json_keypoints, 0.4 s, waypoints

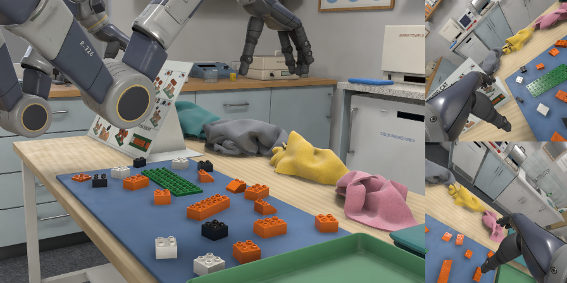R 589 -112 281, 0 0 -100, 100 0 0, 96, tips 15 -12 123, 21 106 124, 4 106 125, -13 107 122, -28 104 102. L 452 285 227, 0 0 -100, -100 0 0, 96, tips 15 12 123, 21 -106 124, 4 -106 125, -13 -107 122, -28 -104 102. Base. Camera 44 -829 338, 50 84 -22, 86 -51 2
{"right": {"points": [588.9, -111.8, 401.4, 530.7, -112.2, 281.5, 646.7, -112.2, 281.3], "thumb": [15.0, -12.0, 123.1], "index": [21.1, 105.6, 124.2], "middle": [4.0, 106.2, 125.3], "ring": [-12.5, 106.7, 121.6], "little": [-28.1, 104.4, 102.2]}, "left": {"points": [452.5, 285.3, 347.2, 394.3, 285.0, 227.3, 510.3, 285.0, 227.1], "thumb": [15.0, 12.0, 123.1], "index": [21.1, -105.7, 124.2], "middle": [4.0, -106.2, 125.3], "ring": [-12.6, -106.9, 121.5], "little": [-28.2, -104.4, 102.2]}, "base": [0.0, 0.0, 0.000]}

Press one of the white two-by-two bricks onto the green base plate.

{"right": {"points": [589.7, -112.0, 330.1, 531.5, -112.4, 210.2, 647.5, -112.4, 210.1]}, "left": {"points": [452.9, 285.5, 275.9, 394.7, 285.2, 156.0, 510.7, 285.2, 155.8]}, "base": [-0.2, 0.1, 0.000]}
